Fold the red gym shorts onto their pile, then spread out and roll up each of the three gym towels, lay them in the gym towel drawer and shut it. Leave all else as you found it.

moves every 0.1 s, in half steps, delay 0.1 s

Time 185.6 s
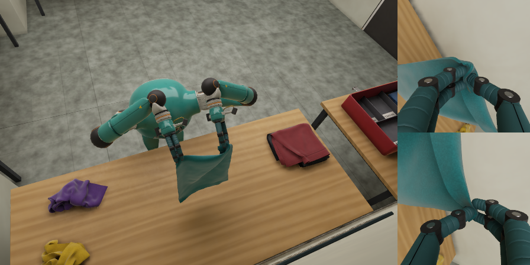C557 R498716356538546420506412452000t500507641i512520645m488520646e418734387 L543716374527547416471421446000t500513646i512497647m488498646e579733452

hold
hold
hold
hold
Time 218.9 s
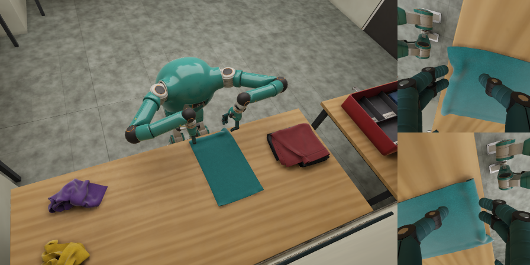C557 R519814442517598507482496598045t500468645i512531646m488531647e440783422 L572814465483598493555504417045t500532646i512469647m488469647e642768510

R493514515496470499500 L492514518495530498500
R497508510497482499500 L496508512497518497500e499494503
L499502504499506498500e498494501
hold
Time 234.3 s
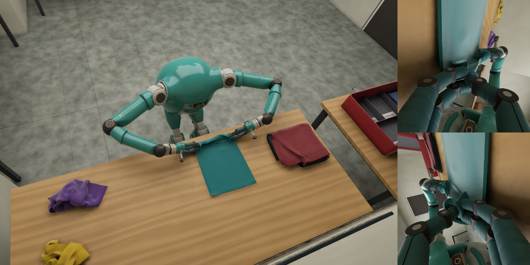C557 R523826434587535535463593500000t500485646i512504646m488502647e404800443 L578826454413535466473407474000t500509644i512498646m488506642e653802546

R502502499530512513500 L501502497530488513500
R501500497529512511500 L501500497530488513500
R501500497529512511500 L501500497529488511500
R501502497530512513500 L501502496529488511500
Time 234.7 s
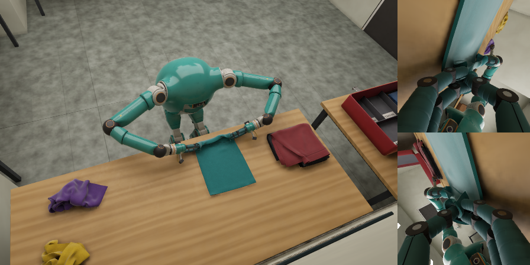C557 R524827433587535535456586524000t500486646i512504646m488502647e404800443 L578826454413535466485414452000t500509644i512498646m488506642e653803545

R501502497530512513500 L501500496530488513500
R503500497530512513500 L501502497530488513500
R503500497530512513500 L501502497530488513500
R501500497530512513500 L499502498530488513500
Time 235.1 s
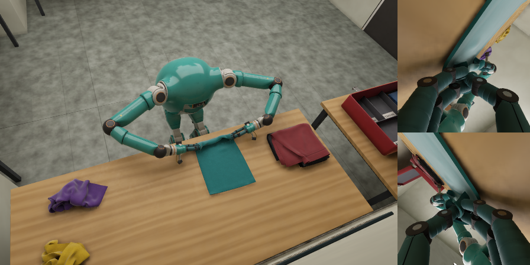C557 R524827433587535535451574547000t500486646i512504646m488502647e405798442 L579826453413535466497426433000t500509644i512498646m488506642e653801544

R501502497530512513500 L499500498529488511500
R501502497530512513500 L499500498529488511500
R501502497530512513500 L501502497530488513500
R501500497527512511500 L501502497527488511500
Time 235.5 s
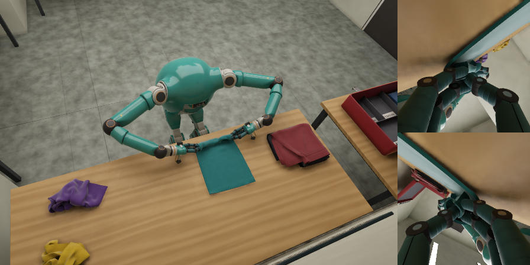C557 R524827432587535536450556566000t500486646i512504646m488502647e406797441 L579827452413535466510443418000t500509644i512498646m488506642e653799543

R501500497515508507500 L501500497517494507500
R500500500505502502500
hold
hold
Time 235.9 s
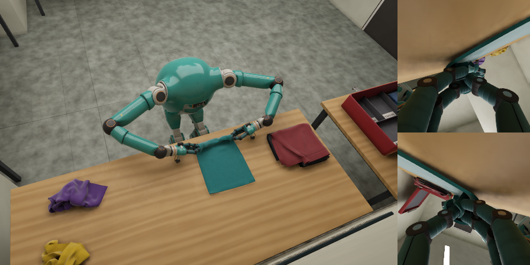C557 R525827432587535535451547574000t500486646i512503646m488502647e406796441 L579827452413535466515453413000t500509644i512498646m488506642e653798543

R502502499503504509500 L498502501509496495500
R502504499505506519500 L497504499519492489500
R502504499506506521500e513456489 L497502499519492489500e499454485
R502504499504506518500e515444488 L497502499514494491500e500448487
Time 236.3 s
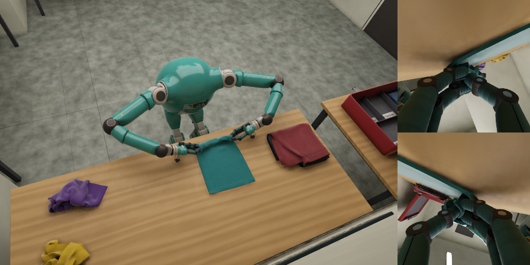C557 R525828432584542534449540576000t500486646i512503646m488502647e407794440 L578827452416542466516460410000t500509644i512498646m488506642e653795542

R501500497503504514500 L497502499512496493500
R501502497505504513500 L500504500512496493500
R501502497505504513500m500488494 L500504500512496493500
R500500500502504512500 L500502500510496492500e490440484
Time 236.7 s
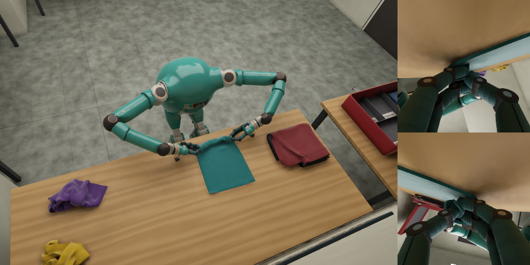C557 R525829431581549533448532579000t500486646i512503646m488502647e410783438 L578828452419549468518468407000t500509644i512498646m488506642e652785539

R500502500502504512500e520444497 L497502499511496494500e489442483
R501504497502504512500e522446496 L499502498511496494500e488446483
R499502498501504508500e516466498 L502502499509498495500
R497500499501502504500 L503500501503498497500
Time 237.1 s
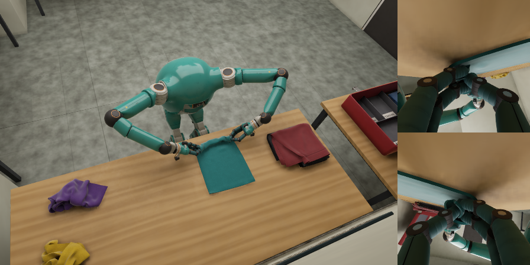C557 R525829431577555531448527581000t500486646i512503646m488502647e414771438 L578829451422555469519474405000t500509644i512498646m488506642e650772535

L501502502
R500502500
hold
hold
R499498498t500513494m500489494 L502498499i500509496m500501500
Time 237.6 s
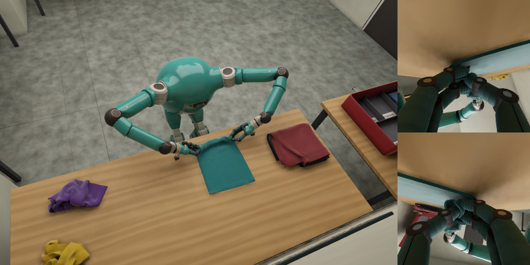C557 R525829431577556531448526582000t500486646i512503646m488502647e415769438 L578829452423556469519474405000t500509644i512498646m488506642e650771535

R497496497t500508496i500498498m500496496 L504498499500502500500t500496498i500502498m500494502
R492496496497498499500t500501499i500507500m500508499 L509496501497504499500t500504500i500492500m500484503
R487494494493496498500t500497500i500512501m500514500 L514494503495504498500t500508501i500486501m500479504
R483492493493494498500t500495500i500512501m500514500 L517492507492504496500t500509502i500486501
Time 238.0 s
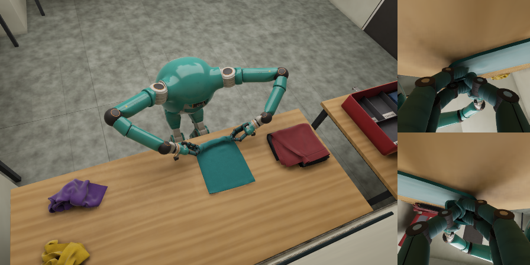C557 R524828430577556531448527581002t500487645i512507645m488505646e414769438 L580828452423556470517473405000t500510644i512494646m488500643e650771535

R481492494492494496500t500495501i500510501m500511500 L520492508490506497500t500508502i500489501m500487503
R481494494492494496500i500504500m500505500 L520492508490508497500t500504501i500496500m500494501
R483492493490494497500t500499500i500501500m500501500 L517492507490506497500t500501500
R483490493490492495500i500499500 L517492507490506495500i500501500m500499500
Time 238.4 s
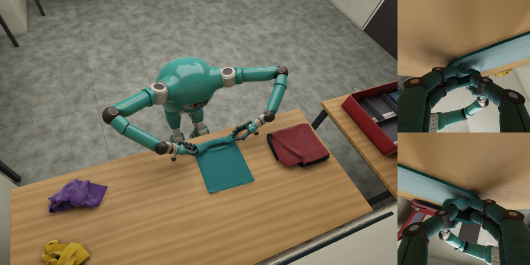C557 R520827429577556531445534576017t500482646i512517646m488517646e411770441 L584826453423556469512466407018t500518646i512483647m488484647e650771539

R485490493488492496500t500504499i500498500m500499500 L515492507490508495500i500501500
R487490494488492496500t500508498i500495499m500496499 L515490505490510495500t500499500
R487488494488490496500t500512496i500492497m500492497 L515490505488510496500
R485490493490490495500t500498501i500501501m500500501 L515490505488508496500
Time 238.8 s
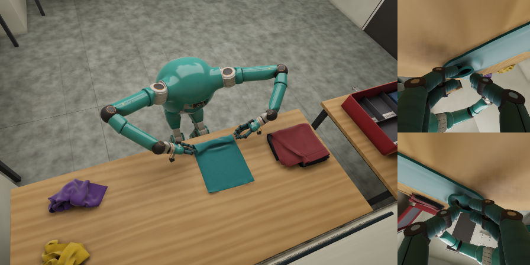C557 R517824427577556531442542570010t500487644i512514646m488515646e409770443 L587824455423556470505458409017t500517646i512484647m488484647e650771542

R487490494490492495500t500494502i500503501 L513490506490508495500
R492494496m500504502
R497498499497498499500 L503498501497502499500
R500500500
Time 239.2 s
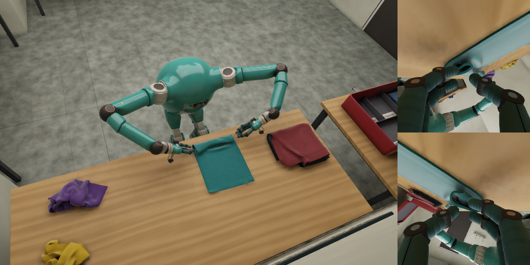C557 R514823426577556531440547564014t500484645i512515646m488515647e407770444 L589823456423556470500453412016t500517646i512484647m488484647e650771544

hold
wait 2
R501486508491496499500t500492500i500508500m500508500 L498484511494504496500t500508500i500492500m500492500
R502474516482488496500t500483500i500517500m500517500 L495472521483512489500t500517500i500484500m500484500
R501480515461472486500t500476500i500524500m500524500 L497478516462528482500t500524500i500476500m500476500
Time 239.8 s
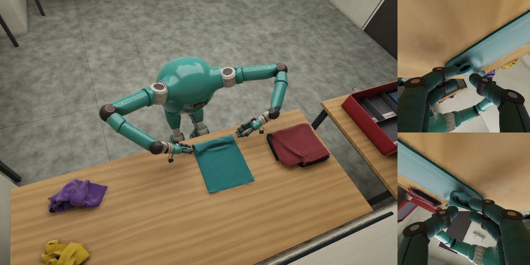C557 R514822427577557531439549562017t500482646i512517646m488517647e406770445 L589822456423556470499451413018t500518646i512483647m488483647e650771545

R500494506444458480500t500476500i500524500m500524500 L499492504445542477500t500524500i500476500m500476500
R502500499435450474500i500517500 L500500500437550474500
R501500497435450472500 L500500500435550472500
R500502500433450473500 L500500500433550473500
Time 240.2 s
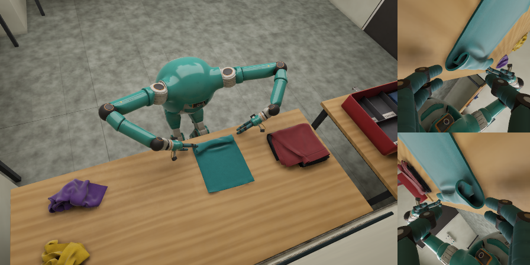C557 R515819429576558530436574520069t500456646i512542647m488542647e406770446 L589819459424557470468426441070t500544646i512458647m488457647e650771548

R498500501433450473500 L500500500434550475500
R500500500433450473500e501496502 L500500500434550475500
R499500498435450474500m500501500 L499500498435550472500e499498496
R500498500434450475500 L500500500433550473500
